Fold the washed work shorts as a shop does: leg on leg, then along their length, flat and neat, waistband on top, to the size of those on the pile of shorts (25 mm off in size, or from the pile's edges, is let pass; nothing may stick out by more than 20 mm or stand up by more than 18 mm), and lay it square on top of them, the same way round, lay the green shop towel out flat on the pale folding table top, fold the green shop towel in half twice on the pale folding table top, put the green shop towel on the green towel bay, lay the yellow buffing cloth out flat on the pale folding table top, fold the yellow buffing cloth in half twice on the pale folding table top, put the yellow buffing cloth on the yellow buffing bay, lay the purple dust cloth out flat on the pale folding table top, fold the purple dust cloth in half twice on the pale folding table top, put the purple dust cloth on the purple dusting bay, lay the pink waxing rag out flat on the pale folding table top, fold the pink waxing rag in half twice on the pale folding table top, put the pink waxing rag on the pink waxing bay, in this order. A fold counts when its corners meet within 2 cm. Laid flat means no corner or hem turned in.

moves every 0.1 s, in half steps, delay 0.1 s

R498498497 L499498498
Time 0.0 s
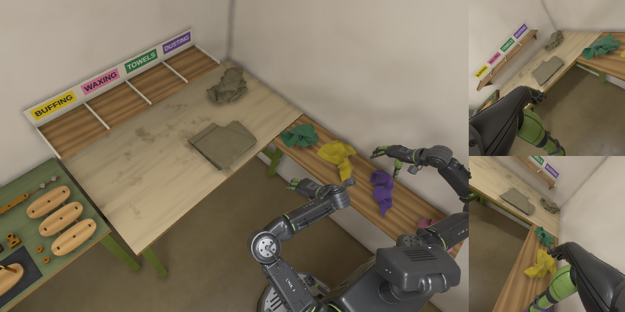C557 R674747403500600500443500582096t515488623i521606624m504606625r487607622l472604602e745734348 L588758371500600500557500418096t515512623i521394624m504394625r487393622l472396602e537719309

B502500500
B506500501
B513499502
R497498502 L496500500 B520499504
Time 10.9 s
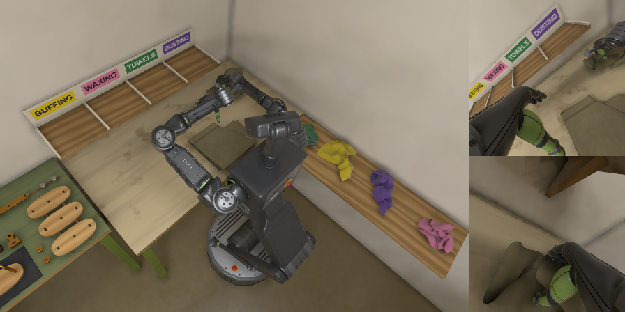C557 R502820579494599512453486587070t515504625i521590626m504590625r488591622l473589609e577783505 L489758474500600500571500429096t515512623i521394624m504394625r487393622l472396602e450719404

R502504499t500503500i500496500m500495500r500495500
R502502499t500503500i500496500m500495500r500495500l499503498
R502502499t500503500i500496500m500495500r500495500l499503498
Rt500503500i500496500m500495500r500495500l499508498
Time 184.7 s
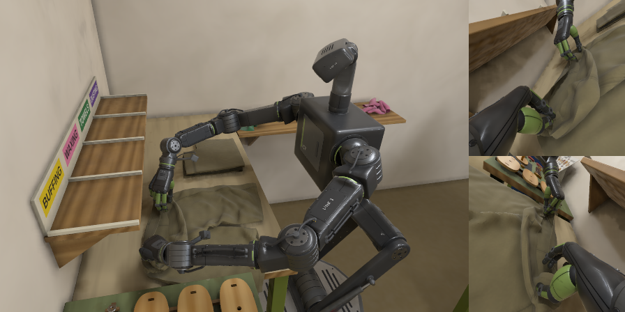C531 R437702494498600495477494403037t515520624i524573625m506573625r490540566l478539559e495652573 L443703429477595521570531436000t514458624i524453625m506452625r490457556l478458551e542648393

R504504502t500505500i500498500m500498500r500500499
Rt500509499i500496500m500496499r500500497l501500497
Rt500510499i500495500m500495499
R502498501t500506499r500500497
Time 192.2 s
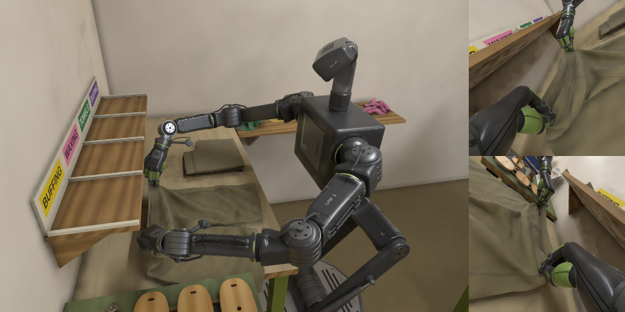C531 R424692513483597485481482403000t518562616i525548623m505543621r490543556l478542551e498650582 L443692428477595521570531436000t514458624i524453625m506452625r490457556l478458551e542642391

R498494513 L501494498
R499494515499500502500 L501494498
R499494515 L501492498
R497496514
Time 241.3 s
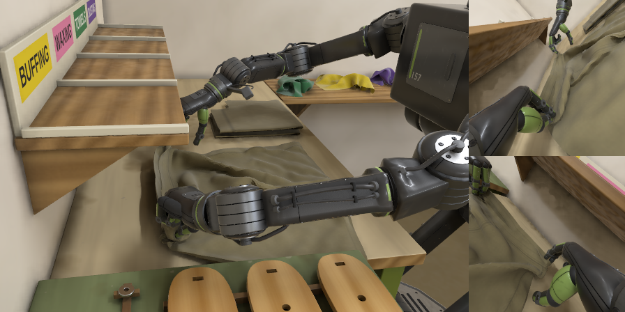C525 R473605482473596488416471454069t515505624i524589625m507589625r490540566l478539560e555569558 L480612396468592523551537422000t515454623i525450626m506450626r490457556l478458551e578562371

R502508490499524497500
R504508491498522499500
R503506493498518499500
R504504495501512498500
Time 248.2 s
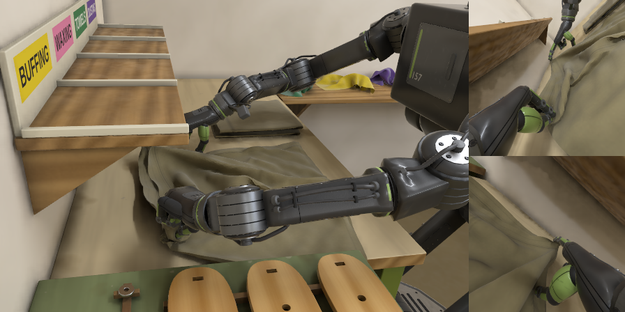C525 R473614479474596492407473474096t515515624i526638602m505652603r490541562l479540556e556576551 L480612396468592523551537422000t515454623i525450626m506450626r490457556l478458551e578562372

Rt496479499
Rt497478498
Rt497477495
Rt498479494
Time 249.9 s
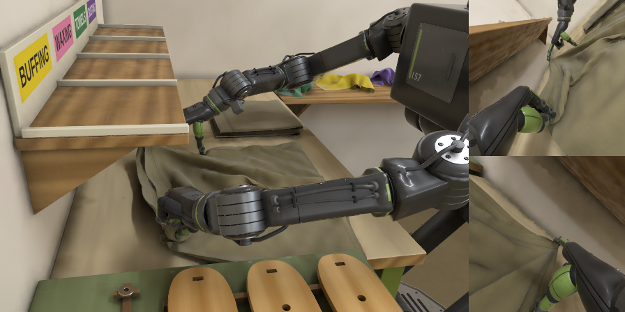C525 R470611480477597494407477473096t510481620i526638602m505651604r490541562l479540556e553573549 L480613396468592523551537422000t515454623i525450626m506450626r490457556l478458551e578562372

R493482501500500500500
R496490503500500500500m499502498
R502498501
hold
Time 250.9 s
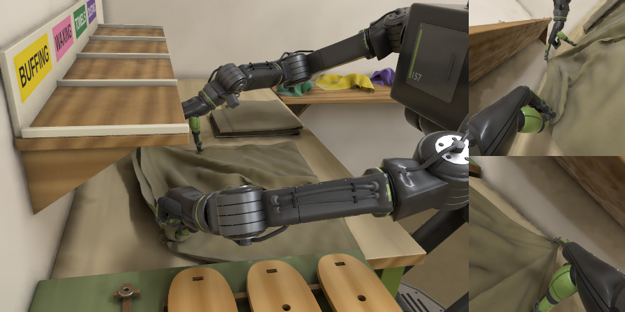C525 R468609480479598495406478473096t514479619i525637604m505649606r490541562l479540556e552572548 L480612396468592523551537422000t515454623i525450626m506450626r490457556l478458551e578562371

Rt520507502i498490508m498485511
Rt518505499i499489508m498484509
Rt518502497i499489508m498484509
Rt516501496m498483507
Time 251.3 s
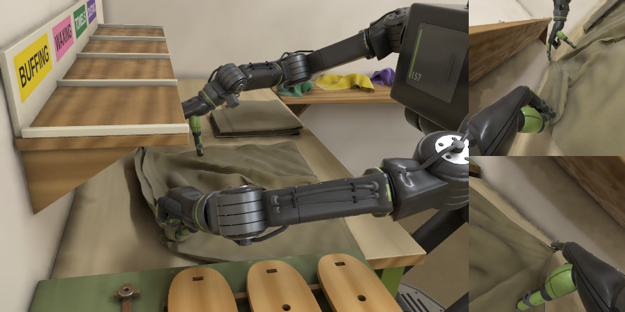C525 R468609480479598495406478473096t545486620i523624615m503626623r490541562l479540556e552572548 L480612396468592523551537422000t515454623i525450626m506450626r490457556l478458551e578562371

Rt514501496m500483506
Rt514501495m502483505
Rt513502495m502483504
Rt515502493m501483502
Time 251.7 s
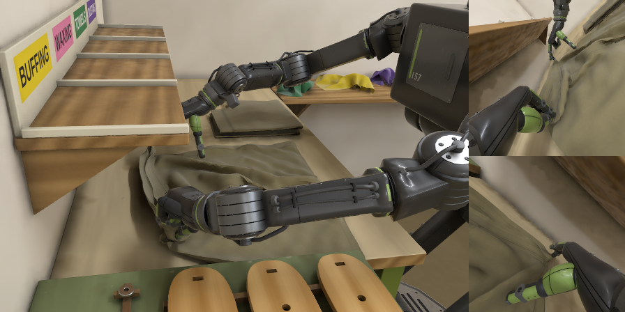C525 R468609480479598495406478473096t561487615i523621617m504607629r490541562l479540556e552572548 L480612396468592523551537422000t515454623i525450626m506450626r490457556l478458551e578562371

Rm500482501
Rm500483500
Rm500483499
Rm500483498
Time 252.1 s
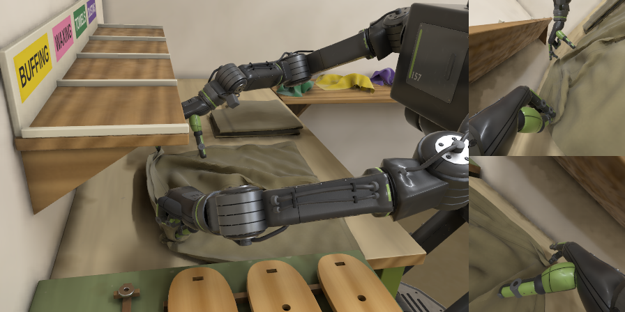C525 R468609480479598495406478473096t574489609i523621617m504586631r490541562l479540556e552572548 L480612396468592523551537422000t515454623i525450626m506450626r490457556l478458551e578562371

Rm500483497
Rm500484496
Rm501484495
Rm501485494
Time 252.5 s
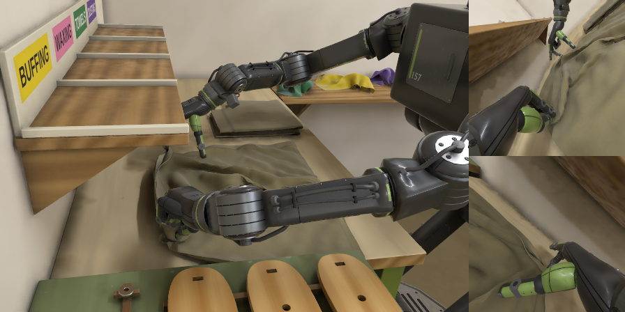C525 R468609480479598495406478473089t574489609i523621617m504565627r490541562l479540556e552572548 L480612396468592523551537422000t515454623i525450626m506450626r490457556l478458551e578562371

Rm500485493
Rm500486492
Rm500487491
Rm500487490
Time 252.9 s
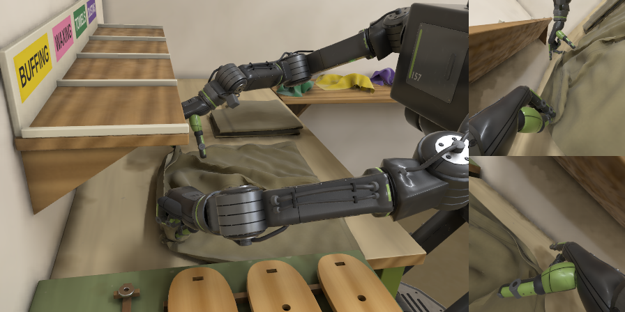C525 R468609480479598495406478473080t574489609i523621617m505547619r490541562l479540556e552572548 L480612396468592523551537422000t515454623i525450626m506450626r490457556l478458551e578562371

Rm500488490
Rm500489489
Rm501490488
Rm500491488
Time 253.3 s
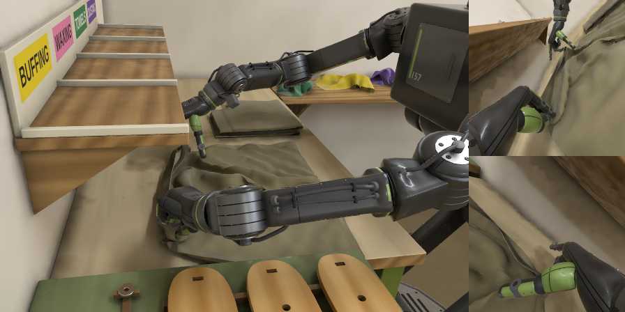C525 R468609480479598495406478473072t574488609i523621617m505532605r490541562l479540556e552572548 L480612396468592523551537422000t515454623i525450626m506450626r490457556l478458551e578562371

Rm500494490
Rm500497492
Rm500499494
Rm500499494
Rm500499494
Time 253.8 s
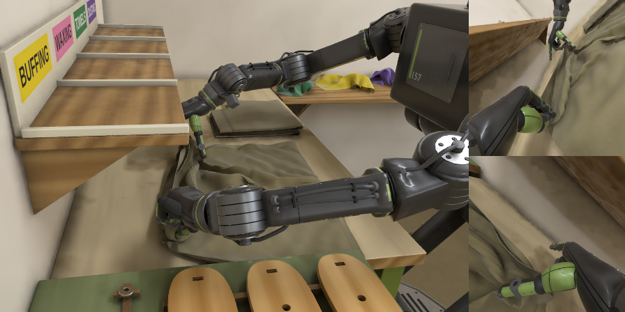C525 R468609480479598495406478473070t574488609i523621617m505527595r490541562l479540556e552572548 L480613396468592523551537422000t515454623i525450626m506450626r490457556l478458551e578562371

Rm500500494
Rm500500494
Rm500500495
Rm500501495
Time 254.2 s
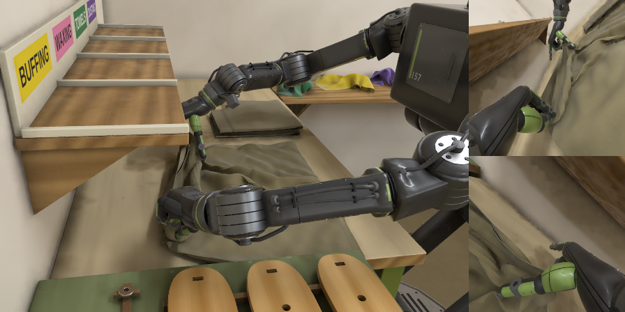C525 R468609480479598495406478473070t574488609i523621617m506527587r490541562l479540556e552572548 L480612396468592523551537422000t515454623i525450626m506450626r490457556l478458551e578562371

Rm500501495
Rm500501495
Rm500501495
Rm500501495
Rm500501495
Rm500501495
Rm499502495
Rm499502495
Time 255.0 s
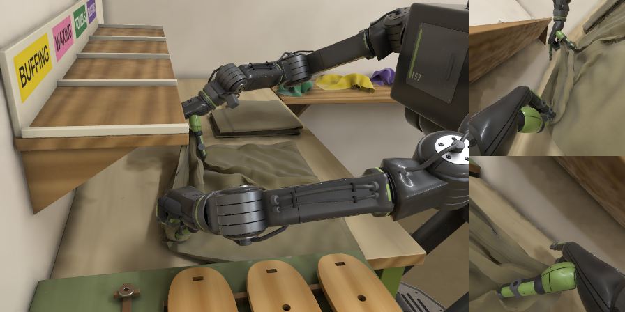C525 R468609480479598495406478473072t574488609i523621617m506530578r490541562l479540556e552572548 L480612396468592523551537422000t515454623i525450626m506450626r490457556l478458551e578562371

Rm500502495
Rm500502495
Rm500502495
Rm500502496
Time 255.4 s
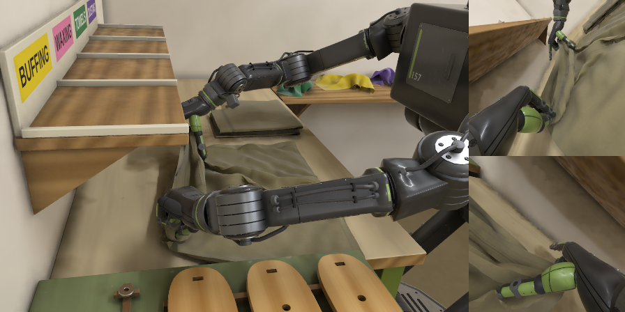C525 R468609480479598495406478473073t574488608i523621617m506533573r490541562l479540556e552572548 L480612396468592523551537422000t515454623i525450626m506450626r490457556l478458551e578562371

Rm500503496
hold
Rm499503496
Rm499503496
hold
Rm500503497
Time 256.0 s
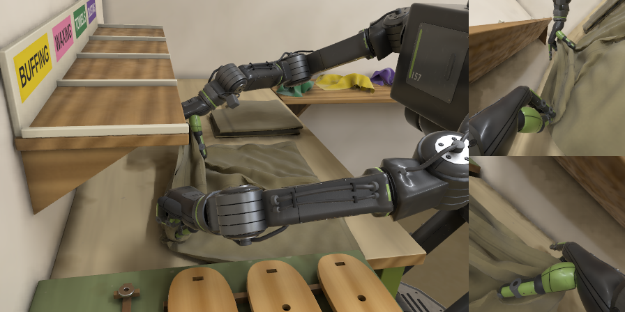C525 R468609480479598495406478473075t574488608i523621617m506538567r490541562l479540556e552572548 L480612396468592523551537422000t515454623i525450626m506450626r490457556l478458551e578562371

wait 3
Ri499489505m500500507r499498505l501499505
Rm500501509r499501508l501501507
Ri499491504m500501509r499501508l499500507
Ri499493503m500502509r499502509l499501507
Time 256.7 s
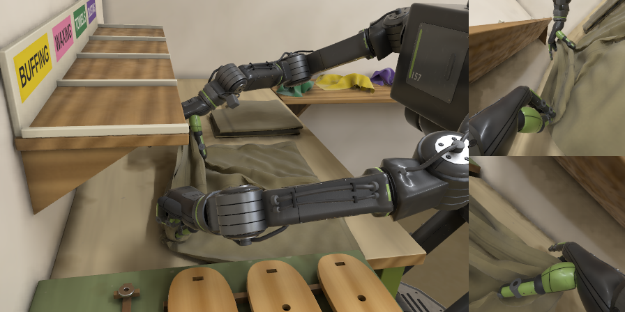C525 R468609480479598495406478473072t574488608i522612621m506540571r490540567l479539560e552572548 L480612396468592523551537422000t515454623i525450626m506450626r490457556l478458551e578562371

Ri499493503m499503509r499502509l499501507
Ri499496501m499504509r499503509l499502507
Ri500500501m499505509r499504509l499503507
Rm500505509r500505509l500504507
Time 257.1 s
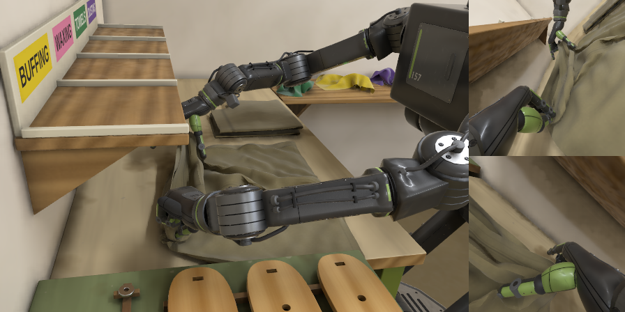C525 R468609480479598495406478473070t574488609i521604625m505544583r488543578l478541569e552572548 L480613396468592523551537422000t515454623i525450626m506450626r490457556l478458551e578562371

Rm500506509r500506508l500504507
Rm500507509r500507508l500505507
Rm500508508r500507508l499506507
Rm500508508r500508508l501507506
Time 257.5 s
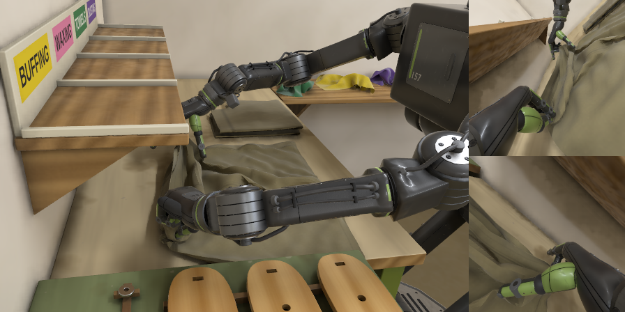C525 R468609480479598495406478473074t574488609i521604625m505551595r488550590l477545579e552572548 L480613396468592523551537422000t515454623i525450626m506450626r490457556l478458551e578562371

Rm500509507r500509507l501507506
Rm500510507r500510507l501508506
Rm500511506r500510506l500507505
Rm500511506r500510505l500506504
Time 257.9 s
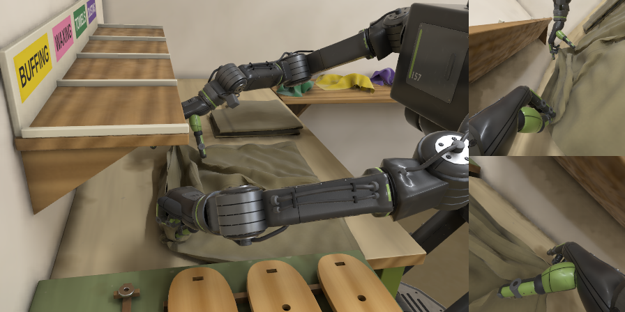C525 R468609480479598495406478473079t574488609i521604625m505562604r488561600l477554587e552572548 L480613396468592523551537422000t515454623i525450626m506450626r490457556l478458551e578562371

Rm500512505r500508505l500504504
Rm500512504r500506504
Rm500511504r500504504l501502503
Rm500508503r500504504l501502503
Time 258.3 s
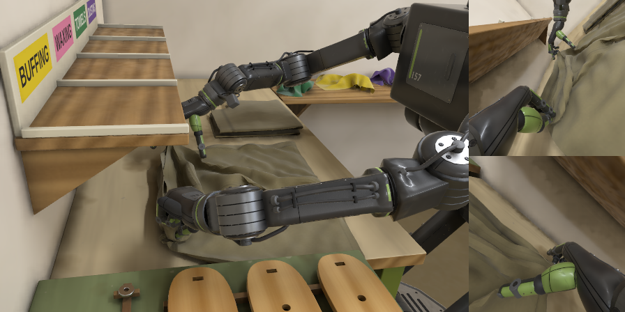C525 R468609480479598495406478473087t574489609i521604625m505577611r488572607l477561593e552572548 L480612396468592523551537422000t515454623i525450626m506450626r490457556l478458551e578562371

Rm499505503r500504503l500502503
Rm499504503r500504503l500503503
Rm500504503r500504503l500503503
Rm500504503r500503503l500503503
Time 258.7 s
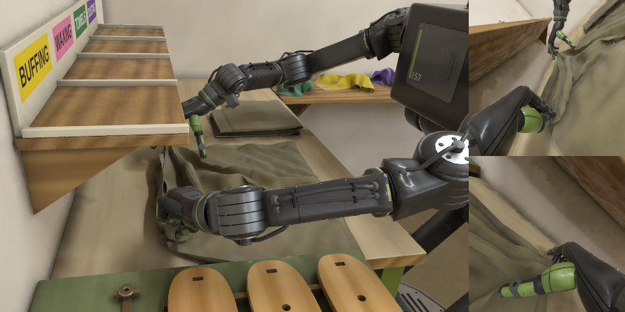C525 R468609480479598495406478473091t574489609i521604625m504586616r488578612l477564597e552572548 L480612396468592523551537422000t515454623i525450626m506450626r490457556l478458551e578562371

Rm500504503r500504503l500503503
Rm500504503r500504503l500504502
Rm500504502r500504503l500504502
Rm500505502r500504502l500504502
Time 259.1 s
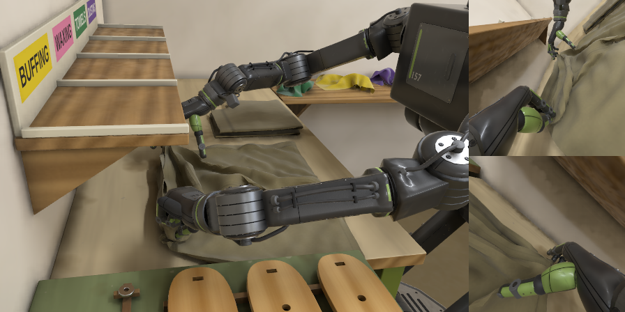C525 R468609480479598495406478473093t574489609i521604625m504591620r488582615l477568600e552572548 L480612396468592523551537422000t515454623i525450626m506450626r490457556l478458551e578562371

Rm500505502r500505502l500503502
Rm500504502r500505502l500503502
Rm500504502r500504502l500503502
Rm500504502r500504502l500504502
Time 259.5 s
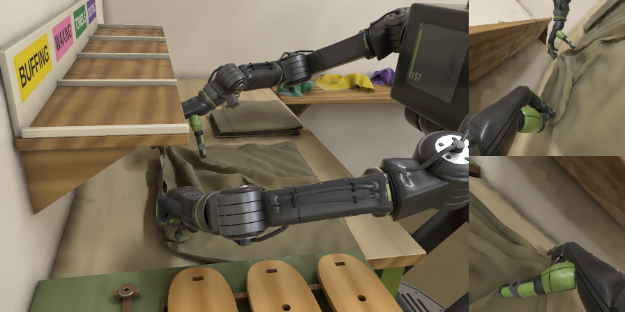C525 R468609480479598495406478473096t574489609i521604625m504596622r488589618l477573603e552572548 L480612396468592523551537422000t515454623i525450626m506450626r490457556l478458551e578562371

Rm500505501r500505501l500504501
Rm500505501r500505501l500504501
Rm500505501r500505501l500504501
Rm500504501r500504501l499504501
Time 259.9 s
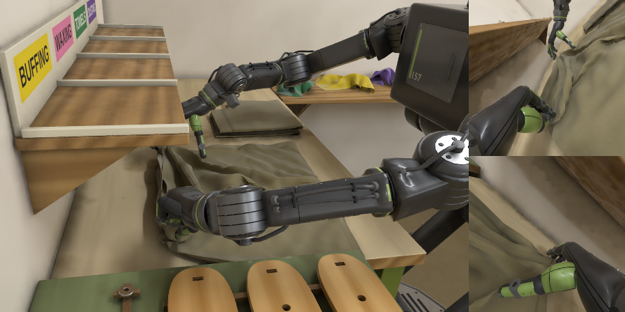C525 R468609480479598495406478473096t574489609i521604625m504604625r488596621l477579605e552572548 L480612396468592523551537422000t515454623i525450626m506450626r490457556l478458551e578562371

Rm500503501r500505501l499504501
Rr500505501l499504501
Rr500505500l500504501
Rr500505500l500504500
Rl500505500
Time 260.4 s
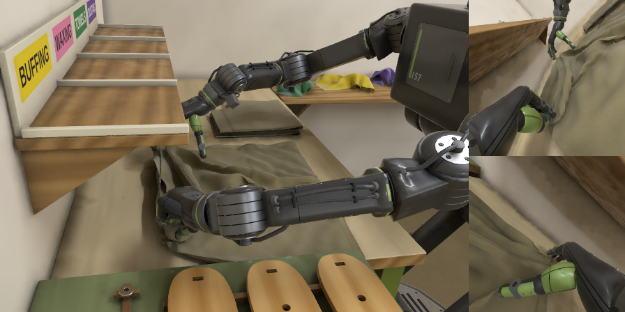C525 R468609480479598495406478473096t574489609i521604625m504606626r488603622l476586607e552572548 L480612396468592523551537422000t515454623i525450626m506450626r490457556l478458551e578562371

Rl499505500
Rl499505500
Rl499505499
Rl499506498
Rl499506498
hold
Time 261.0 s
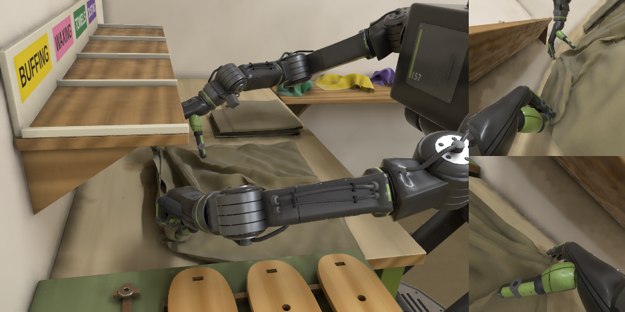C525 R468609480479598495406478473096t574488608i521604625m504606626r488606622l474596605e552572548 L480612396468592523551537422000t515454623i525450626m506450626r490457556l478458551e578562371

Rl499503499
Rl499503499
hold
Rl500503499
R505496498497506501500l500503498
R509494495493512501500
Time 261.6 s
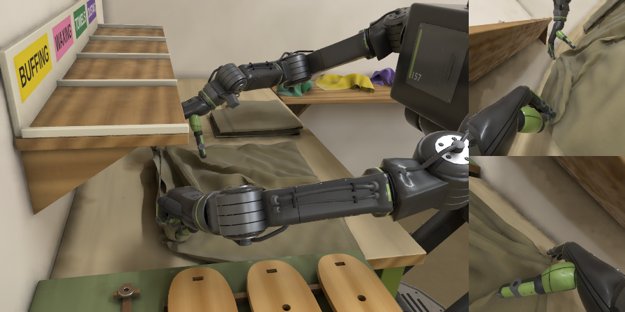C525 R468609480479598495406478473096t574488609i521604625m504606626r488606622l473603603e552572548 L480612396468592523551537422000t515454623i525450626m506450626r490457556l478458551e578562371

R510496493491518500500
R511496492491522500500
R513496491489526499500
R516496490487528500500
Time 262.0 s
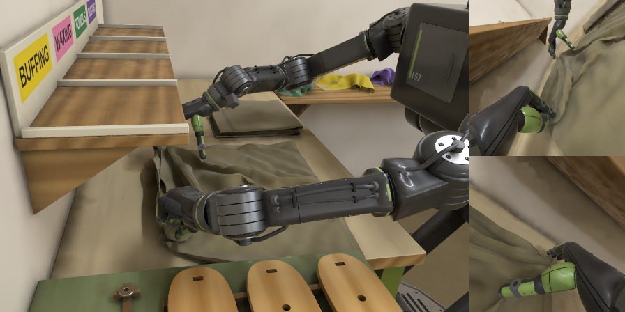C525 R470608478477597491403476489096t574489609i521604625m504606626r488606622l474601604e553574546 L480612396468592523551537422000t515454623i525450626m506450626r490457556l478458551e578562371

R515494492488528501500
R516494490488528501500
R516494490487528500500
R517494488487528500500
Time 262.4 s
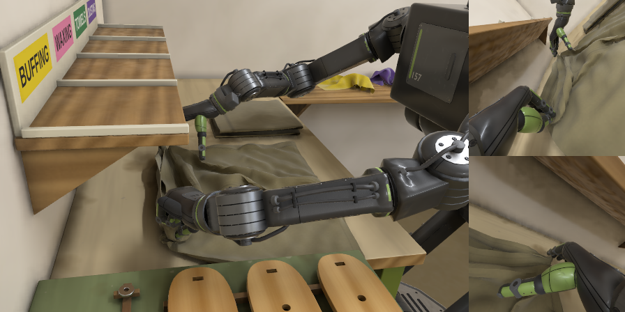C525 R473607476475596487404476512096t574489609i521604625m504606626r488606622l474601604e554578542 L480612396468592523551537422000t515454623i525450626m506450626r490457556l478458551e578562371

R516494490489528499500
R515494487489528499500e497508472
R515494487487528500500
R514494489487526500500
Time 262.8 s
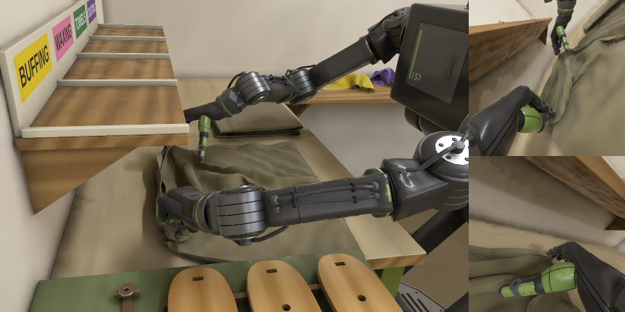C525 R476607473471594484408478534096t574489609i521604625m504606626r488606622l474601604e555581537 L480613396468592523551538422000t515454623i525450626m506450626r490457556l478458551e578562371

R513494491489524499500
R511494494491522500500
R511494496493518501500
R507496499496512500500
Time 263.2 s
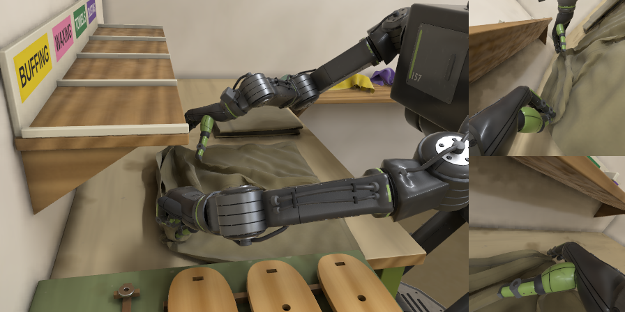C525 R478606471468593481416482551096t574489609i521604625m504607626r488606622l474602604e555584531 L480612396468592523551537422000t515454623i525450626m506450626r490457556l478458551e578562371

R504498500497506501500
R502498501
hold
hold
hold
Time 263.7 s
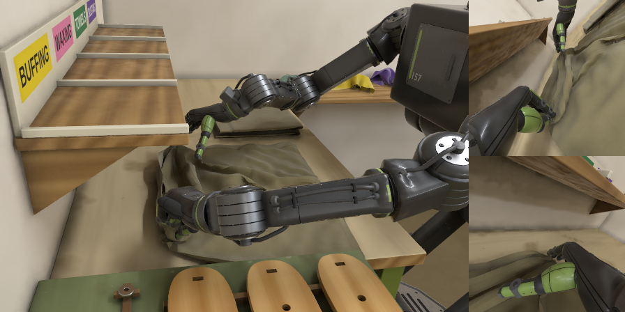C525 R478605471467592481418482555096t574489609i521604625m504607626r488606622l473602603e556584530 L480613396468592523551538422000t515454623i525450626m506450626r490457556l478458551e578562371

hold
hold
R503498504
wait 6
R501496503
R501496507
R501496512
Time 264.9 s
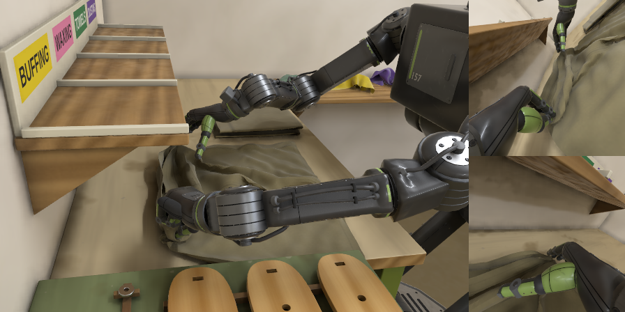C525 R479605471467592481418482555096t574489609i521604625m504607626r488606622l473602603e556584530 L480613396468592523551538422000t515454623i525450626m506450626r490457556l478458551e578562371

R500496513
R501496512
R501496512
R500496513l499502499
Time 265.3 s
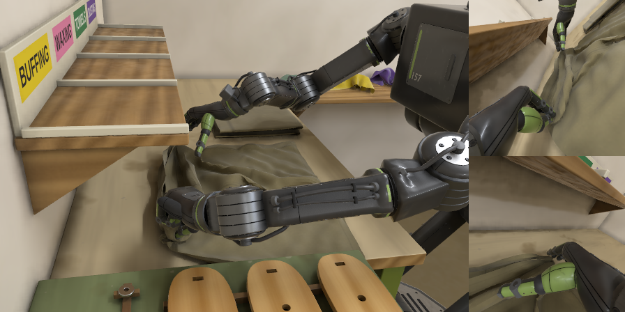C525 R478605473467592481418482555096t574489609i521604625m504607626r488606622l473602603e556584532 L480612396468592523551538422000t515454623i525450626m506450626r490457556l478458551e578562371

R499498513
R499498513
R499498513
R499498511498500499500
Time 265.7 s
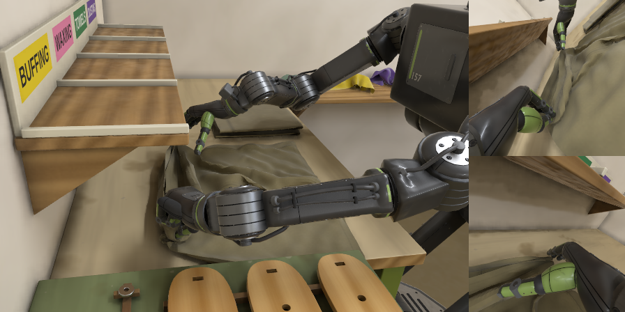C525 R478605476467592481418482555096t574489609i521604625m504606626r488606622l472604602e556584534 L480613396468592523551538422000t515454623i525450626m506450626r490457556l478458551e578562371

R499496511
R499496511
R499496515
R499498515
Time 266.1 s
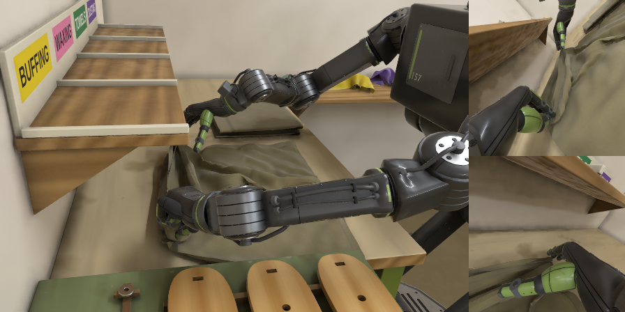C525 R477605478467592480418483555096t574489609i521604625m505605626r488606622l472604602e556584535 L480612396468592523551538422000t515454623i525450626m506450626r490457556l478458551e578562371

R498496514
R498496514
R498494514e497490507
R499496515
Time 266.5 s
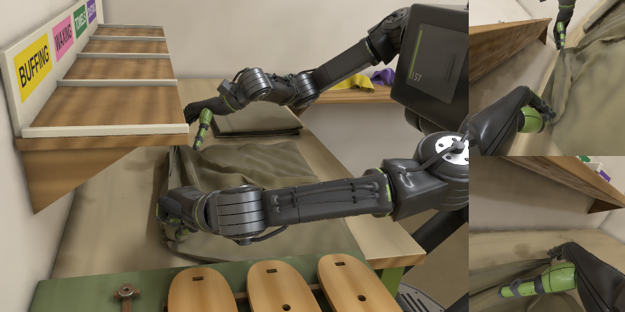C525 R477604480467592480418483555096t574489609i521604625m505603626r488606622l472604602e557584537 L480613396468592523550537422000t515454623i525450626m506450626r490457556l478458551e578562371

R499496517
R500498518
R500496518
R500498518
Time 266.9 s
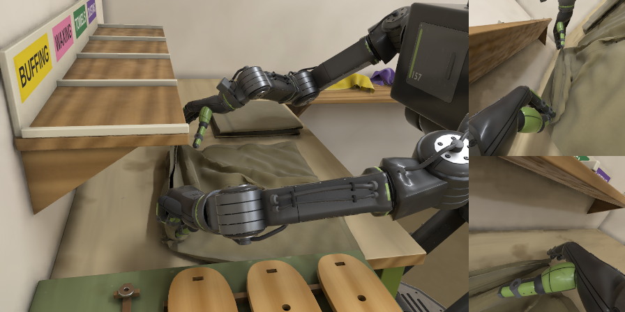C525 R476604482468592480418483554096t574489609i521604625m506601627r488606622l472604602e557583539 L480612396468592524550537422000t515454623i525450626m506450626r490457556l478458551e578562372

R498498519
R497496521
R499496522503504499500
R499496522
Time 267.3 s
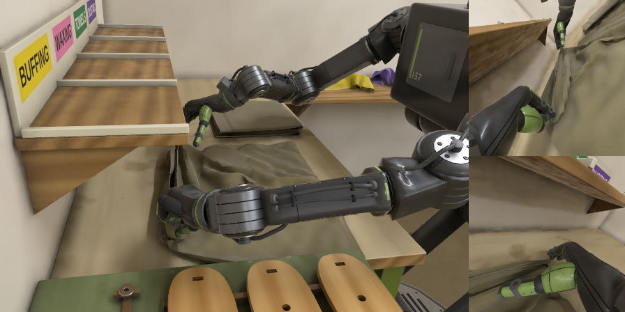C525 R476604484468592479417483554096t574488609i521604625m507598627r488606622l472604602e558583541 L480612397468592524550538422000t515454623i525450626m506449626r490457556l478458551e578562372

R497496521
R497496521
hold
R497496516
